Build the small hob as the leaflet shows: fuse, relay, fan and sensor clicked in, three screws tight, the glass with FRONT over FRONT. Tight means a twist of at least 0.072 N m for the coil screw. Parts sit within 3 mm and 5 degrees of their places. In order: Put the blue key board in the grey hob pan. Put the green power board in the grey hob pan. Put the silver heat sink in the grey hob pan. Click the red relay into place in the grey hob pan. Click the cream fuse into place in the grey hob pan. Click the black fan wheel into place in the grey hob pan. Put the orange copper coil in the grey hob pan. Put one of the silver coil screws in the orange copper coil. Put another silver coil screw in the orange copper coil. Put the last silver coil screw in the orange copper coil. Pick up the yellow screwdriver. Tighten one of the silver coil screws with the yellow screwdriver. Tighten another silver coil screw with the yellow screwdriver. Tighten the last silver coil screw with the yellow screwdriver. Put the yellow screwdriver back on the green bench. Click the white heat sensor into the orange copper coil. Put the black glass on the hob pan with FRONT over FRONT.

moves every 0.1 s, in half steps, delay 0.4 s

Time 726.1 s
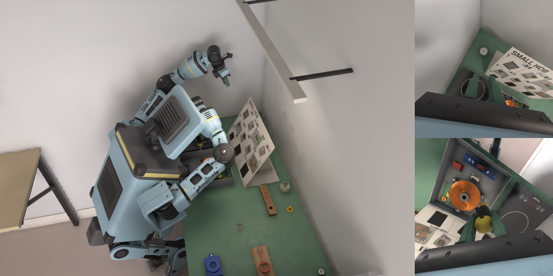C543 R466813583500600501436499577031e497782518 L506780653526596512544500410022e426767640

R502508496497618501500e498480490
R501508494498618499500e498480490
R501508494500618500500e498480490
R501508494499618502500e496476489
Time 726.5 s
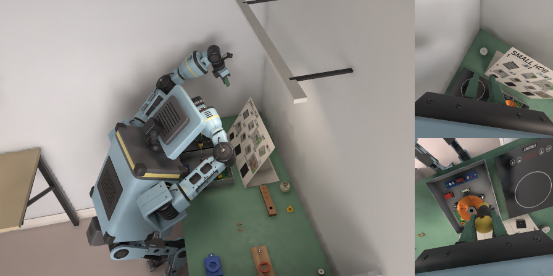C543 R467813583500600501518499598031e497778515 L506780653526596512544500410022e426767640

R500508496497618501500e494480493
R498508495497616501500e492476494
R498508495497618501500e491474492
R497508497499618502500e490474493
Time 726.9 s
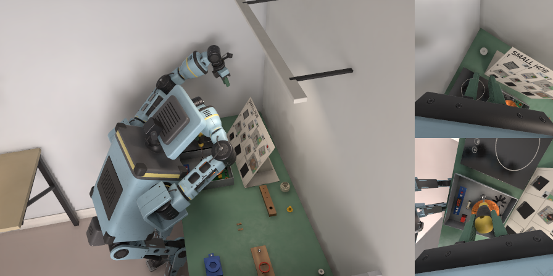C543 R467813582500600502587499550031e497773512 L506780653526596512544500410022e426767640

R497508497499618502500e487472494
R496508498499618502500e485470496
R496508498499618502500e483470495
R497510501497618501500e479470498
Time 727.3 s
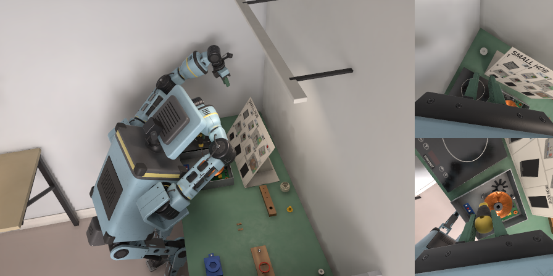C543 R467812582500600501594500466031e495767511 L506780653526596512544500410022e426767640

R497510501497618501500e477470497
R497510501500618500500e477470499
R500510500500592500500e481476498
R500510500498546499500e491490501
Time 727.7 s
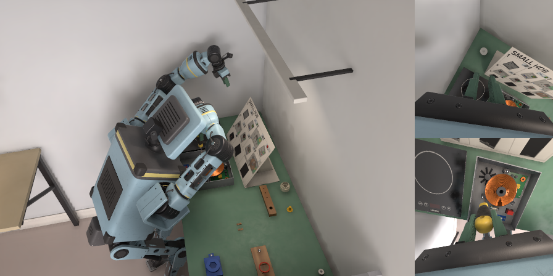C543 R466812581500600501535501406031e491760509 L506780653526596512544500410022e426767640

Re497500503
hold
hold
R501502498498494499500
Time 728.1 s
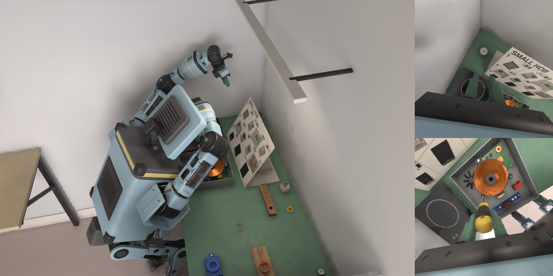C543 R465812582499600501464501407031e487755508 L506780653526596513544500410022e426767640

R501494498498488499500e507510503
R501482498498490499500
R500476500500490500500e509512504
R500484500500478500500e518528508
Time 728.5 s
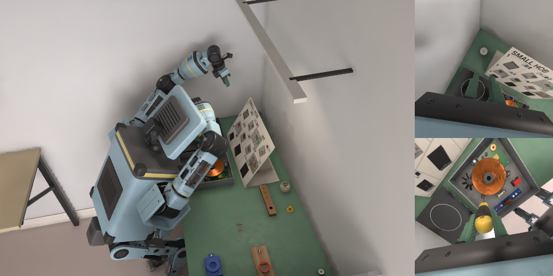C543 R465812582500600501463501407031e487755508 L506780653526596512544500410022e426767640

R500494500499462502500e522536509
R501498498499442502500
R501498498500426500500
R499500497500412500500
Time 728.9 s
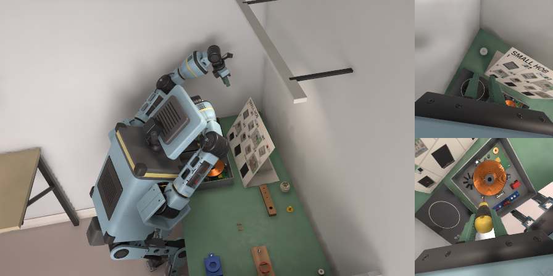C543 R465809582500600500473500404031e490759509 L506780653526596512544500410022e426767640

R501500498498402499500e510522507
R503498499498398499500e507516505
R501498498498398499500e506512502
R503498499500398500500
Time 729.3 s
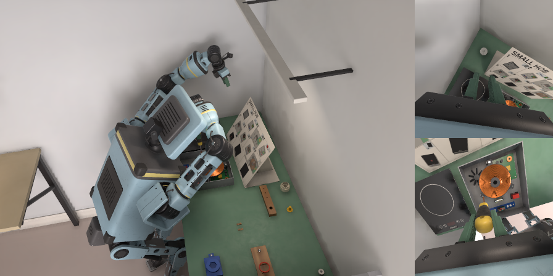C543 R466808581500600500520500402031e493765511 L506780653526596512544500410022e426767640

R502498501499396502500e508522508
R502498501497394501500
R502498501498394499500
R501498503500394500500e505522509
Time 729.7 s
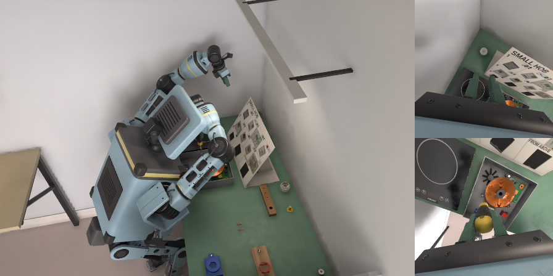C543 R466808581500600500582500443031e495769512 L506780653526596512544500410022e426767640

R501498503500394500500
R501498503498394499500e499510506
R501498503498394499500e496492498
R501498503500394500500
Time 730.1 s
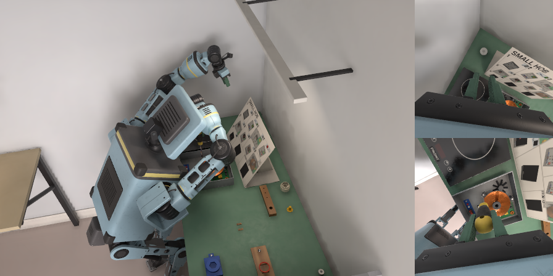C543 R467808581500600500598500519031e496774514 L506780653526596512544500410022e426767640

R501498503500394500500e499500502
R498500504500392500500e497494501
R498498504500394500500e494484498
R497498503500396500500e493480495
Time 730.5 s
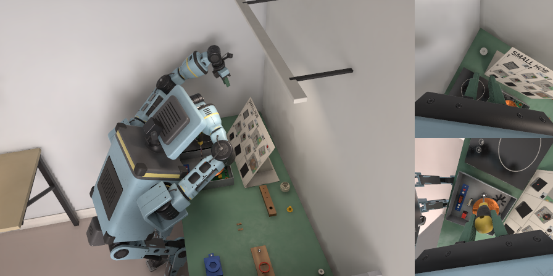C543 R467808582500600500555500583031e496775515 L506780653526596512544500410022e426767640

R497498501498402499500e496492498
R497498501500410500500e499500502
R497500501500418500500e498494499
R498498499500430500500
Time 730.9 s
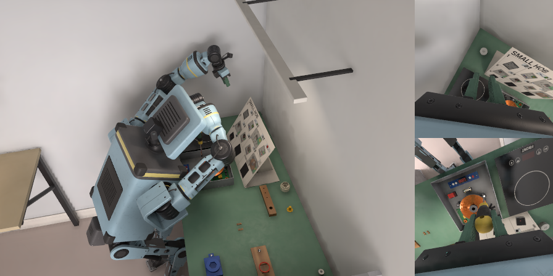C543 R467807582500600500479500598031e495773515 L506780653526596512544500410022e426767640

R498498499500442500500e499500502
R497500501500454500500
R499498502500464500500
R500500500498474499500
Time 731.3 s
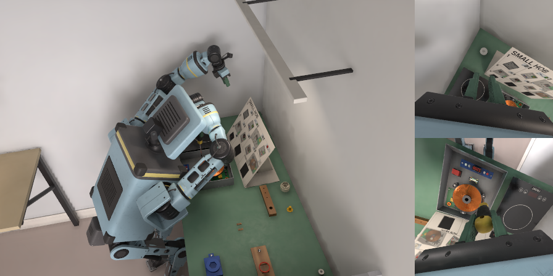C543 R466807583500600500423500564031e495772515 L506780653526596512544500410022e426767640

R500500500498484499500
R498500499500492500500
hold
hold
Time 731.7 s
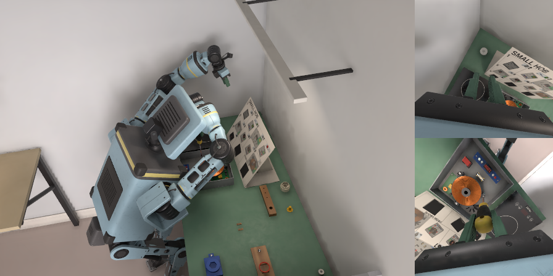C543 R466807583500600501407500536031e495774515 L506780653526596512544500410022e426767640

hold
hold
R501512503
R502524505502500501500
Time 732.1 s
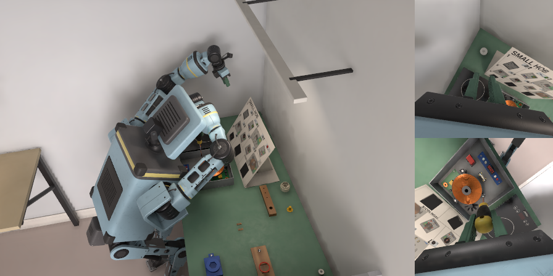C543 R466807583500600500405500531031e495774516 L506780653526596512544500410022e426767640

R502526505
R501520503
R500516500
R500512500500508500500
R502510501500548500500e498488495
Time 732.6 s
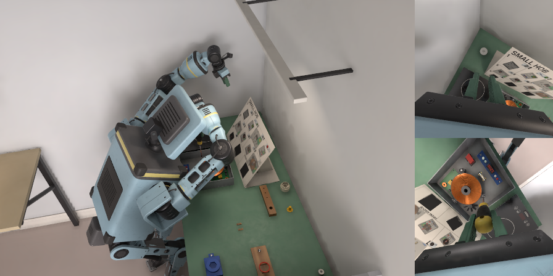C543 R466810583500600501405500531031e496776516 L506780653526596512544500410022e426767640

R504510500500590500500e497480492
R507510499500612500500e497480492
R507510499500616500500e495478491
R506510496498618499500e492476492
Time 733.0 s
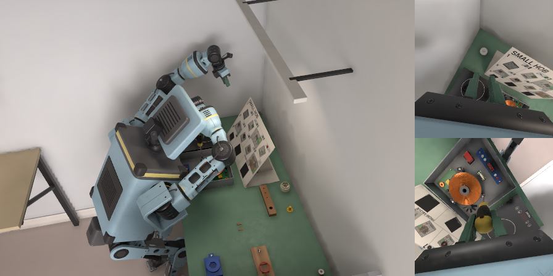C543 R466813583500600501407500538031e496776515 L506780653526596513544500410022e426767640

R506510496498618499500e492478492
R505510493498616499500e492476492
R503510493498616499500e491474492
R503510493496616498500e488474493
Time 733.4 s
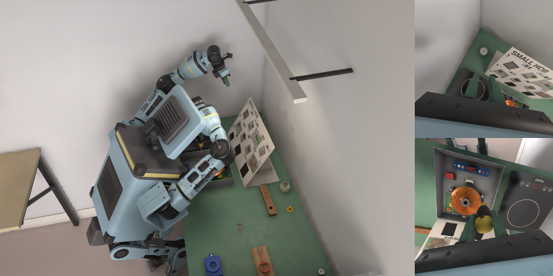C543 R467813583500600501464499593031e495771513 L506780653526596512544500410022e426767640

R501510494496618498500e485472494
R501510492496618498500e483470493
R499510491497616501500e482468492
R499512493497616501500e479468493
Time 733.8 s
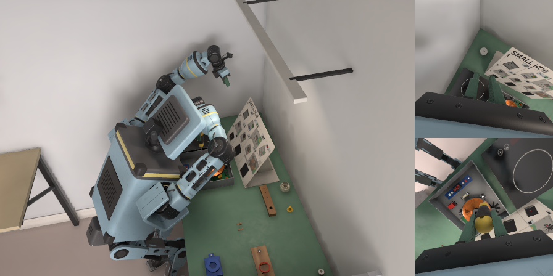C543 R467813582500600501548499588031e493765510 L506780653526596512544500410022e426767640

R498512495496616500500e475468498
R495512496496618500500e472468499
R495512496496616498500e476474501
R495512496498610499500e488490503
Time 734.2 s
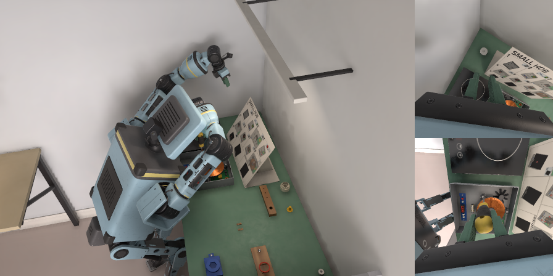C543 R467812582500600501598500520031e490758508 L506780653526596512544500410022e426767640

R496512498497604501500e500504504
R498510499497602501500e501506507
R497510501497602501500e499504506
R497510501497602501500e499504506
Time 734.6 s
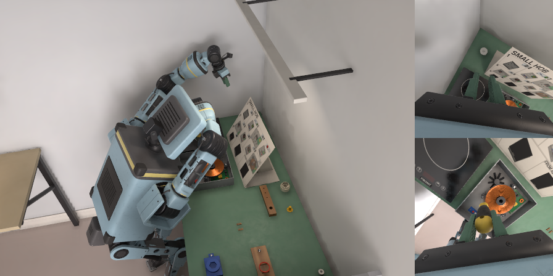C543 R466812581500600501579501439031e485752507 L506780653526596512544500410022e426767640

R499510502498602499500e498502506
R499510502498592499500e502506505
R500510500498556499500e504508506
hold
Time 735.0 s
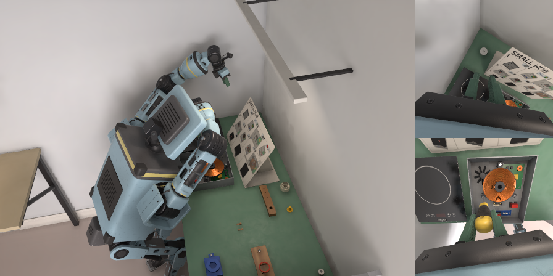C543 R465812582499600501514501401031e485752508 L506780653526596512544500410022e426767640

hold
hold
R501502498498494499500
R501494498498488499500e509512504
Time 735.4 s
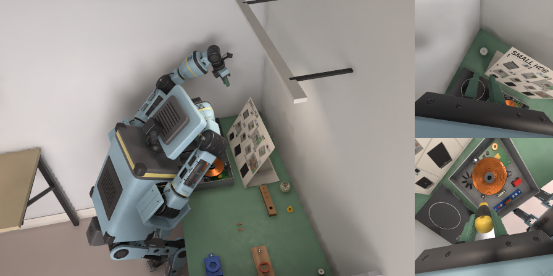C543 R465812582499600501463501407031e486753508 L506780653526596512544500410022e426767640

R500482500498488499500
R500476500500490500500e507510503
R498482499500480500500e515520506
R499492497499464502500
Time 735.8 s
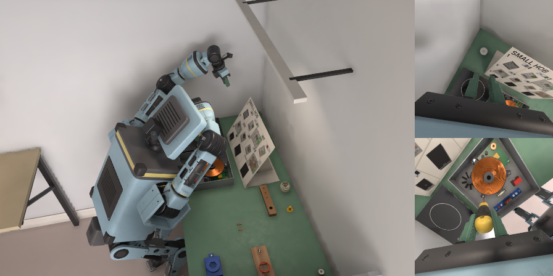C543 R465812582499600501465501406031e486754508 L506780653526596512544500410022e426767640

R501498498499444502500
R501500498500428500500
R501498498498414499500e511522505
R502498496498402499500
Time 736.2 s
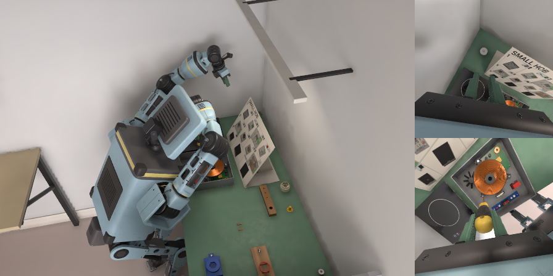C543 R465809582499600500479500402031e489758509 L506780653526596513544500410022e426767640

R502498496498396499500
R502498496499394502500e513524506
R503500499499394502500
R504498500500394500500
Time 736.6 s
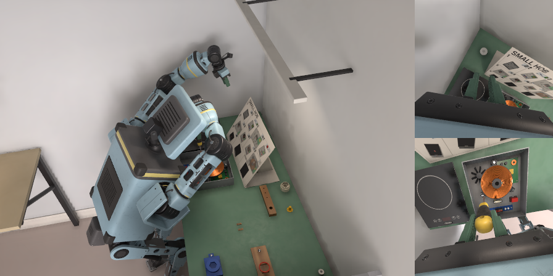C543 R465808581499600500535500406031e492763510 L506780653526596512544500410022e426767640

R504498502498394499500e507524509
R504498502498394499500
R502498501498392499500
R503498503500392500500e505520509
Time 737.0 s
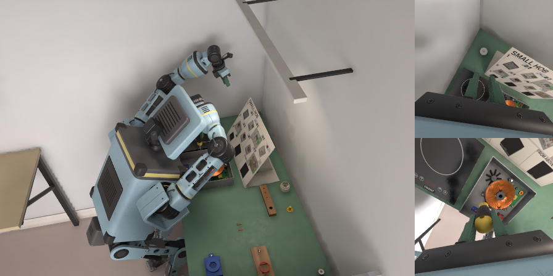C543 R466808581499600499592501460031e495769512 L506780653526596512544500410022e426767640

R503498503500394500500
R503498503498394499500e501514507
R500500504498394499500e497498501
R500500504500394500500e497496501
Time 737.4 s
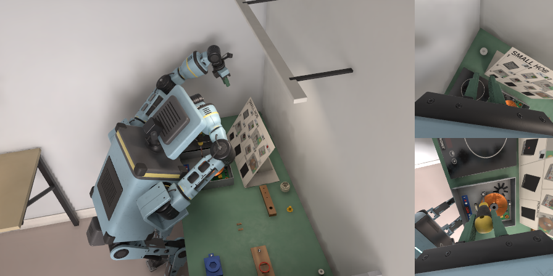C543 R467808581500600499592500539031e496774514 L506780653526596512544500410022e426767640

R498498504500394500500e498496499
R498498504498394499500e496492500
R498498506498396499500e492476494
R496498505499400502500e494480493
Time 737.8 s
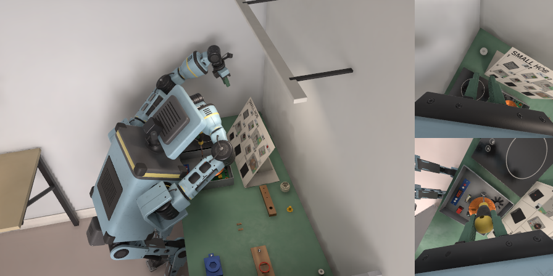C543 R467808582501600500537500593031e496775515 L506780653526596512544500410022e426767640

R497496501500410500500
R497500501500420500500e502510505
R497500501500430500500e501504503
R497498501500442500500e497490497
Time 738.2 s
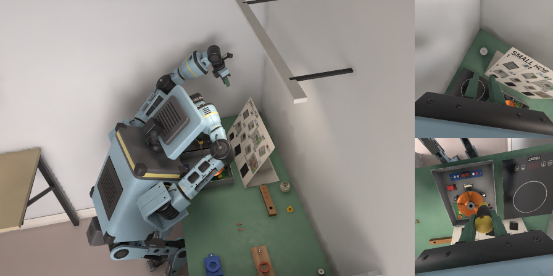C543 R467807583501600500460500592031e495772515 L506780653526596512544500410022e426767640

R497498501500454500500
R498498499500464500500e499498502
R500500500500474500500
R500500500500484500500
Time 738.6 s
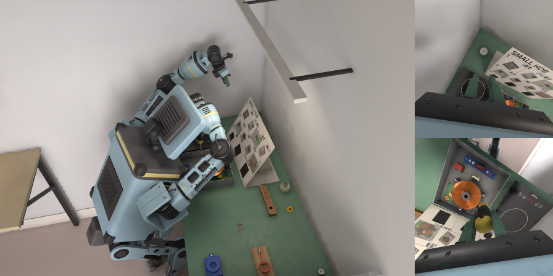C543 R466807583501600501416500555031e495772515 L506780653526596512544500410022e426767640

hold
hold
hold
hold
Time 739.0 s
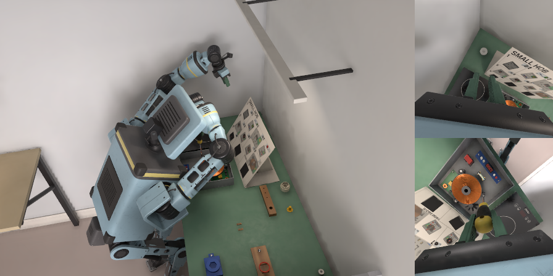C543 R466807583500600501406500533031e495773515 L506780653526596512544500410022e426767640

hold
R501512503
R503526503497500501500
R501528503
R502520501
R500514500
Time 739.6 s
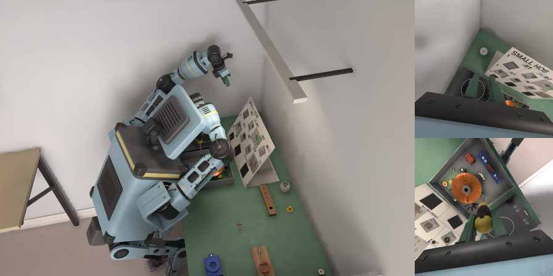C543 R466807583500600501405500532031e495773515 L506780653526596512544500410022e426767640

R500512500500508500500
R503508499500548500500e499488493
R503504497502590501500e498480488
R503502497502610501500
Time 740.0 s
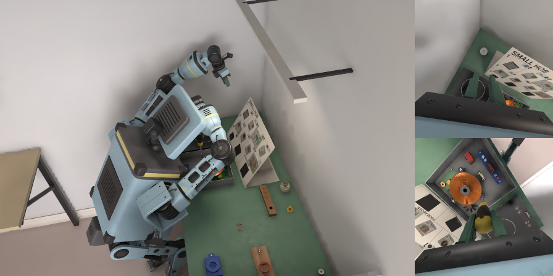C543 R466812584500600500405500532031e496776516 L506780653526596512544500410022e426767640

R504502495500614500500e495472487
R504504495500616500500
R502504494501616498500
R501504494499616497500e489472491
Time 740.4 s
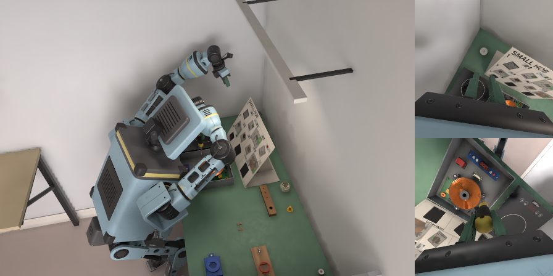C543 R467813583500600500429500570031e496773514 L506780653526596512544500410022e426767640

R501504494498616499500e485466489
R501504494498616499500
R499504493498616499500e482466492
R497504492498614499500
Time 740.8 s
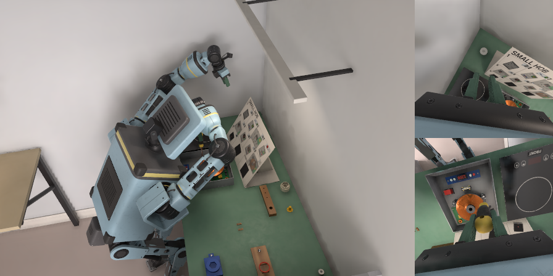C543 R467813582500600501508499600031e494767511 L506780653526596512544500410022e426767640

R496504494496614498500e476466496
R495504496496616500500e470464498
R495504496496616500500
R494504498498610499500
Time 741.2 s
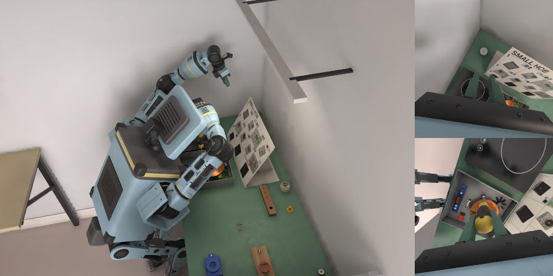C543 R467813582500600502581499558031e491760508 L506780653526596512544500410022e426767640

R496504498498602499500e485486504
R498504499497600501500e497502507
R497504501497600501500e499504508
R497504501497600501500e499504508
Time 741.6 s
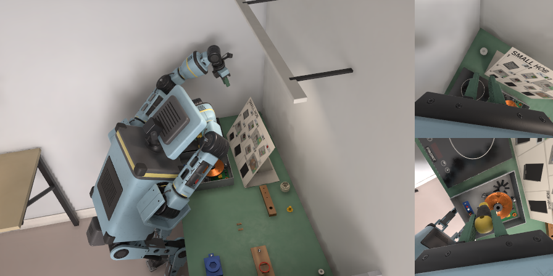C543 R466813581500600501597501476031e486753507 L506780653526596512544500410022e426767640

R497504501497600501500e501506509
R497504501497600501500e501506509
R498504504497600501500e498504510
R499504502497598501500e501508509
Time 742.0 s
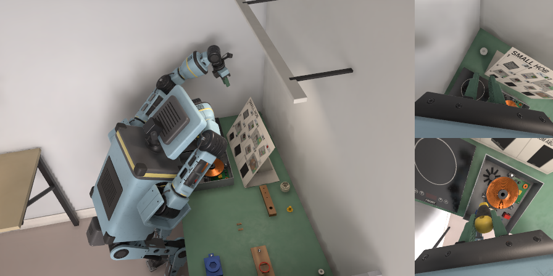C543 R465813582500600501554501416031e485753508 L506780653526596512544500410022e426767640

R499504502498566499500e504510506
R498504499497526501500
hold
hold
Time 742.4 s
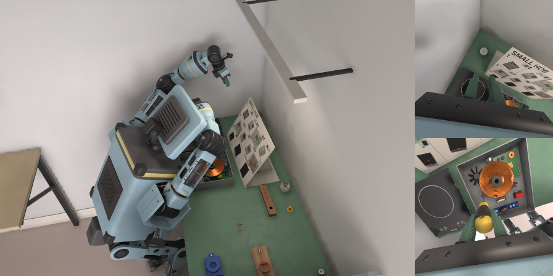C543 R465813583500600501482501402031e485753509 L506780653526596512544500410022e426767640

R499496497
R499488497497490501500e508510501
R498488495497450501500e518522503
R499494497499408502500e524532506
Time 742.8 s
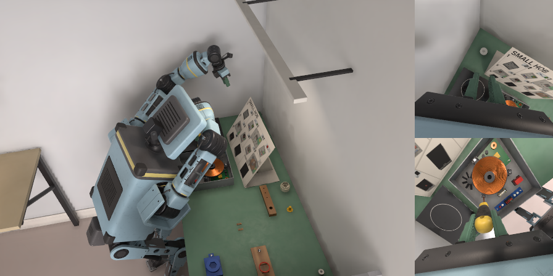C543 R465813583500600501462501408031e486754509 L506780653526596512544500410022e426767640

R500498496499388502500
R500500496500386500500e521532507
R502500496500386500500
R502498496498384499500e517530507
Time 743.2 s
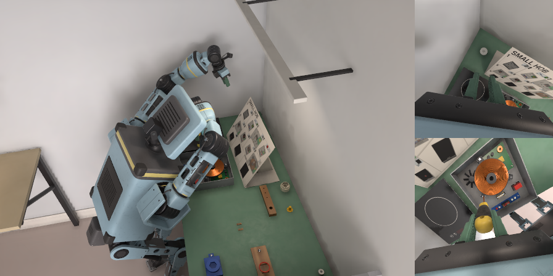C543 R465812582499600500497500400031e489758510 L506780653526596512544500410022e426767640

R503500497498384499500
R503500497498384499500e512528507
R503500499497384501500
R504498500499386502500e509526508
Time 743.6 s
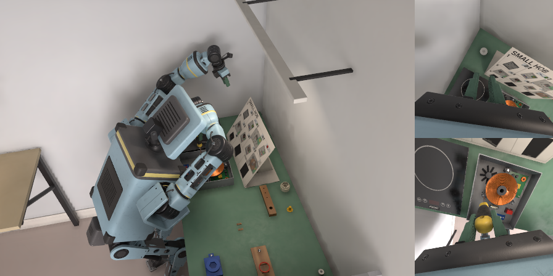C543 R465812581499600500574500433031e493765511 L506780653526596512544500410022e426767640

R506500502500386500500
R504500502500384500500
R503500503498384499500e502520510
R503498503498384499500
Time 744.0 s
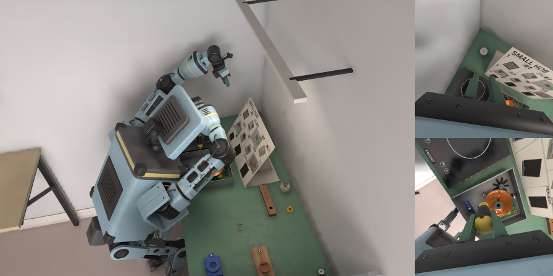C543 R466812581499600499599501513031e496772513 L506780653526596512544500410022e426767640

R502498505500386500500
R502500505500386500500e502522510
R500500504500384500500
R498500506498384499500e499514508
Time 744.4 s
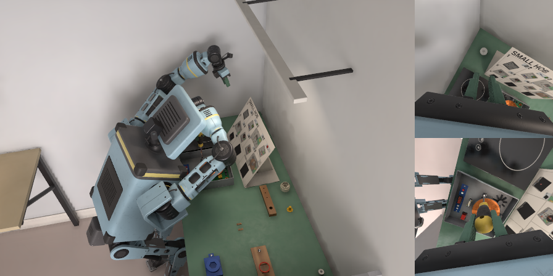C543 R467812581501600499554500584031e497777515 L506780653526596512544500410022e426767640

R498500506500384500500
R498500506500384500500
R497500503500386500500
R495500502498394499500e497508507
